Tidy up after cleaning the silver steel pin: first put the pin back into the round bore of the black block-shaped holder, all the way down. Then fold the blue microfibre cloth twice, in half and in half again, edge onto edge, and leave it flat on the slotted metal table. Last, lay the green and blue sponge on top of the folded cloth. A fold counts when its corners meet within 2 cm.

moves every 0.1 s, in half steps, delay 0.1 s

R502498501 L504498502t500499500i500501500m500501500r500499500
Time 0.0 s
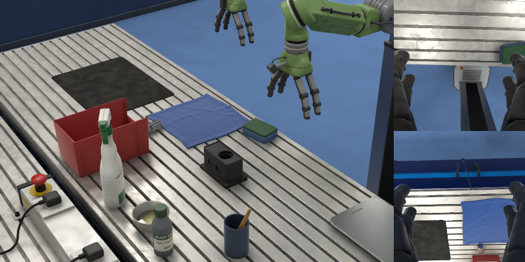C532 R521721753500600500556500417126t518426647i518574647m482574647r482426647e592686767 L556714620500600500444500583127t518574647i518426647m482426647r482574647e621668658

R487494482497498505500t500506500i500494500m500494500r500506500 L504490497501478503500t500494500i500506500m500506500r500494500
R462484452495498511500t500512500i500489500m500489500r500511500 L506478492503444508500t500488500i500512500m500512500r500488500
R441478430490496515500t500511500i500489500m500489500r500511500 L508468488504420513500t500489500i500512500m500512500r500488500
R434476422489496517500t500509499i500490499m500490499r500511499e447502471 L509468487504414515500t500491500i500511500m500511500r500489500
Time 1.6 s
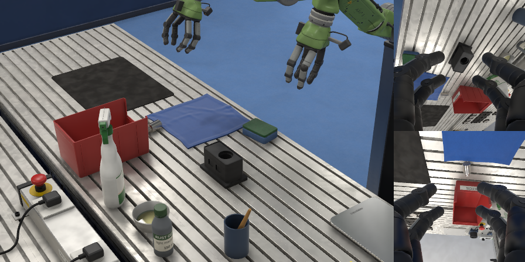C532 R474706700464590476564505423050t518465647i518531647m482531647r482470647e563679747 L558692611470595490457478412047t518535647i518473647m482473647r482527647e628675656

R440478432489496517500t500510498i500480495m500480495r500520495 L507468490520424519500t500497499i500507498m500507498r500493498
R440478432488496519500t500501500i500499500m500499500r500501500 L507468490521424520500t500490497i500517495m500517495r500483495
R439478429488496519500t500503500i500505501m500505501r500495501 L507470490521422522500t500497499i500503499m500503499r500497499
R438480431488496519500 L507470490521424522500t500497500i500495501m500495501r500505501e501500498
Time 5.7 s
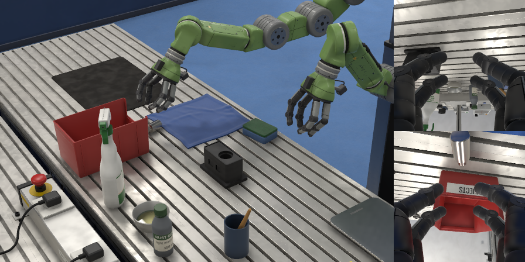C532 R453745676450578464567509426039t518472646i518528647m482528647r482472647e552712735 L560727607461590481544500410033t518525647i518476646m482476646r482524646e630721655

R504536502e496534498 L504536502e496540498
R503528504e496530498 L504528502e496532498
R503516504e496520498 L502518501e496522496
Re495508497 L502506501
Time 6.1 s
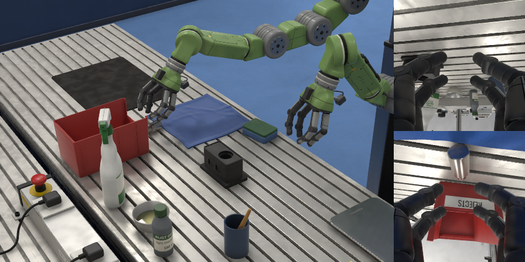C532 R453753676450578464567509426039t518472646i518528647m482528647r482472647e551722735 L560734607461590481544500410033t518525647i518476646m482476646r482524646e629730655

R502500501
hold
hold
hold
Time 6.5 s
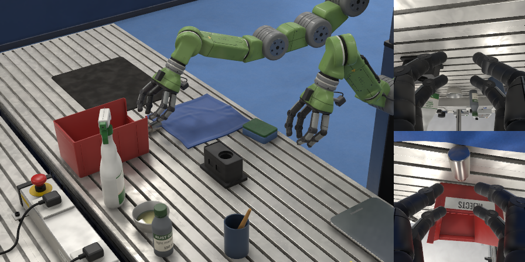C532 R453753676449578464567509426039t518472646i518528647m482528647r482472647e551722735 L560734607461590481544500410033t518525647i518476646m482476646r482524646e629730655

R501516498504494502500t500501500i500498500m500498500r500502500
R498530495504490504500i500499500m500499500r500501500
R498536495503492504500
R499530497
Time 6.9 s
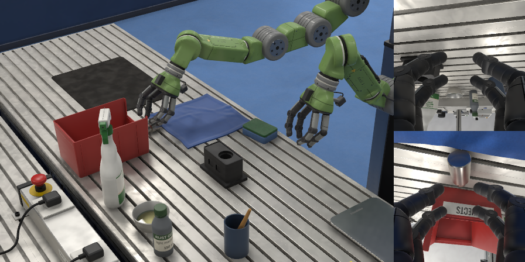C532 R453758675450578463570511429037t518473646i518527647m482527647r482473647e551723735 L560735607461590481544500410033t518525647i518476646m482476646r482524646e629730655

R502526501
R503524504
R503516504
hold
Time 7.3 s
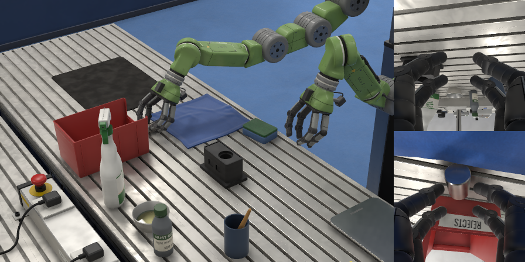C532 R452763675450578463570511429037t518473646i518527647m482527647r482473647e551724735 L560734607461590481544500410033t518525647i518476646m482476646r482524646e629730655

hold
Rt500502500i500497500m500497500r500503500
Rt500505500i500495500m500495500r500505500
Ri500495500m500495500r500505500
Rt500505500i500495500m500495500r500505500
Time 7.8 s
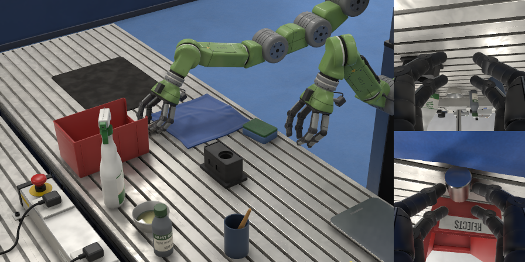C532 R452763675450578463570511429030t518477646i518523647m482523647r482477647e551725735 L560735607461590481544500410033t518525647i518476646m482476646r482524646e629730655

Rt500505500i500495500m500495500r500505500
Ri500495500m500495500r500505500
Rt500499500i500500499m500495500r500505500
Rm500495500r500505500
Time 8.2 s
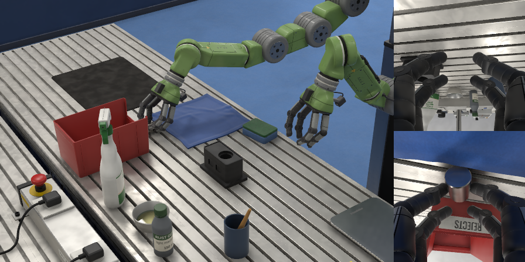C532 R452763675450578463570511429026t518479647i518521647m482518647r482482647e551725735 L560735607461590481544500410033t518525647i518476646m482476646r482524646e629730655

Rm500495500r500505500
R504498502m500495500r500505500
Ri500501500m500495500r500505500
Rm500495500r500505500
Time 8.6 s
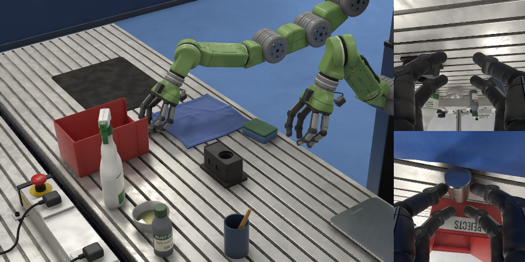C532 R452763675450578463570511429028t518478647i518522646m482512647r482488647e551725735 L560735607461590481544500410033t518525647i518476646m482476646r482524646e629730655

Rm500495500r500505500
Rm500495500r500505500
Rt500502499i500499500m500498499r500502499
Rt500511496i500486495m500486493r500514493
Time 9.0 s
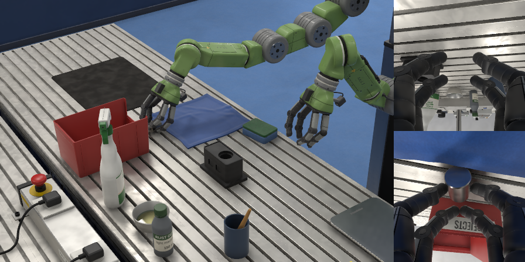C532 R452763675450578463570511429028t518478647i518522646m482507647r482493647e551725735 L560735607461590481544500410033t518525647i518476646m482476646r482524646e629730655

Rt500520492i500473489m500475485r500525485
Rt500525489i500466483m500468478r500532478
Rm500469479r500531479
hold
Rm500470480
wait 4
R504496500
hold
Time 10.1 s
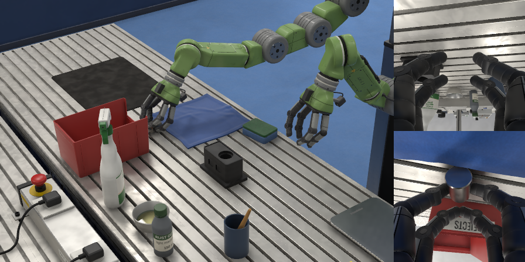C532 R452763675450578463570511429022t518482646i518520645m482505645r482495645e551725735 L560735607461590481544500410033t518525647i518476646m482476646r482524646e629730655

hold
hold
R509478504
R518460505
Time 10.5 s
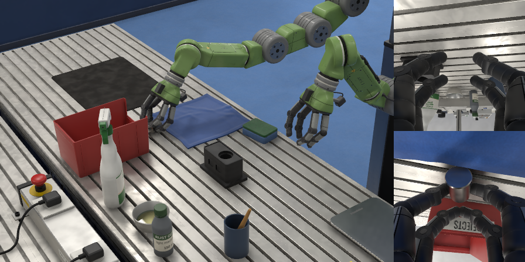C532 R452763675450578463570511429022t518482646i518520645m482505645r482495645e552725735 L560735607461590481544500410033t518525647i518476646m482476646r482524646e629730655

R540448505498500499500
R568454507497504496500
R593470511496508496500
R606488513494510495500
